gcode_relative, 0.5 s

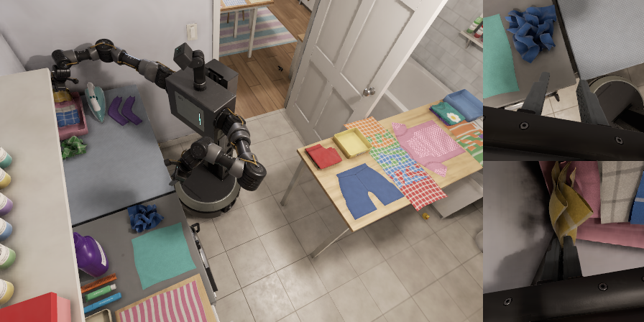R 478 -828 975, 24 -52 -82, 39 83 -41, 3. L 467 219 1071, 35 -35 -87, -80 -59 -9, 38. Base. Camera 836 811 2238, -48 -30 -83, -63 77 9

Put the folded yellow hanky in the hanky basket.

T1 G91 G1 X10.7 Y22.5 Z-16.7 A-0.6 B3.0 C1.9 S3.4
